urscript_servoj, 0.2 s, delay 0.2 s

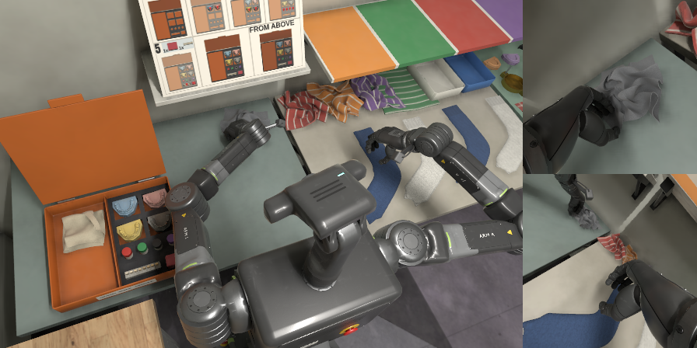R joints 106 106 -93 128 -93 62 -171, 344 -407 961, 0 1 -100, 97 25 1, 35, tips 15 22 124, 21 72 125, 4 72 125, -13 72 122, -28 74 109. L joints 72 -2 -75 61 26 -78 71, 617 -59 816, 4 1 -100, -99 -14 -4, 30, tips 15 -24 124, 21 -69 125, 4 -70 125, -12 -70 122, -28 -72 109. Torso joints 250. Base. Camera -114 215 1901, 46 -23 -86, -34 -94 7
servoj([1.8563, 1.8499, -1.6282, 2.2408, -1.6216, 1.0739, -2.9830]) # right
rq_move(162) # right
set_thumb([0.015, 0.022, 0.124]) # right
set_index([0.021, 0.072, 0.125]) # right
set_middle([0.004, 0.072, 0.125]) # right
set_ring([-0.013, 0.072, 0.122]) # right
set_little([-0.028, 0.074, 0.109]) # right
servoj([1.2530, -0.0295, -1.3129, 1.0700, 0.4541, -1.3539, 1.2413]) # left
rq_move(175) # left
set_thumb([0.015, -0.024, 0.124]) # left
set_index([0.021, -0.069, 0.125]) # left
set_middle([0.004, -0.070, 0.125]) # left
set_ring([-0.012, -0.070, 0.122]) # left
set_little([-0.028, -0.072, 0.109]) # left
set_torso([0.250])
set_base([0.000, 0.000, 0.0000])

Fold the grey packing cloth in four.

servoj([1.8564, 1.8490, -1.6277, 2.2399, -1.6211, 1.0745, -2.9828]) # right
servoj([1.2490, -0.0292, -1.3164, 1.0671, 0.4501, -1.3491, 1.2438]) # left
rq_move(201) # left
set_thumb([0.015, -0.028, 0.124]) # left
set_index([0.021, -0.064, 0.125]) # left
set_middle([0.004, -0.065, 0.125]) # left
set_ring([-0.012, -0.063, 0.122]) # left
set_little([-0.028, -0.067, 0.109]) # left
set_base([0.000, 0.000, -0.0001])
